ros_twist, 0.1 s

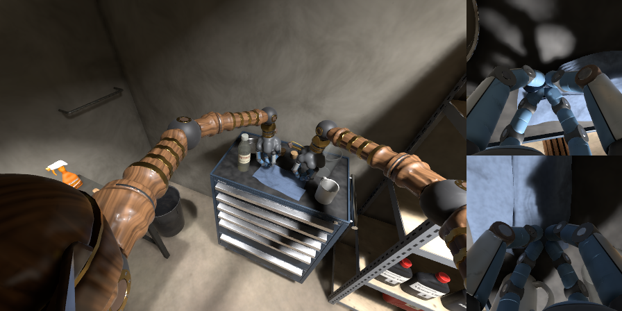R 849 -4 1005, 2 13 -99, 63 -77 -9, 12, tips 0 -16 179, 15 0 179, 0 16 179, -16 0 179. L 870 172 998, -1 -13 -99, 66 -75 9, 8, tips 0 15 177, 13 1 176, -1 -13 176, -13 -1 176. Camera 118 36 1697, 69 32 -66, 42 -91 0

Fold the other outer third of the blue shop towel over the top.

right_twist: {linear: {x: 0.005, y: 0.008, z: 0.010}, angular: {x: 0.00, y: 0.00, z: 0.00}}
right_gripper: {position: 0.018}
right_thumb: {thumb_x: 0.000, thumb_y: -0.022, thumb_z: -0.001}
right_index: {index_x: 0.014, index_y: 0.000, index_z: -0.002}
right_middle: {middle_x: 0.000, middle_y: 0.023, middle_z: -0.006}
right_ring: {ring_x: -0.018, ring_y: 0.000, ring_z: -0.002}
left_twist: {linear: {x: 0.007, y: 0.002, z: -0.028}, angular: {x: -0.05, y: 0.04, z: 0.00}}
left_gripper: {position: 0.000}
left_thumb: {thumb_x: 0.000, thumb_y: 0.000, thumb_z: 0.000}
left_index: {index_x: 0.000, index_y: 0.000, index_z: 0.000}
left_middle: {middle_x: 0.000, middle_y: 0.000, middle_z: 0.000}
left_ring: {ring_x: 0.000, ring_y: 0.000, ring_z: 0.000}
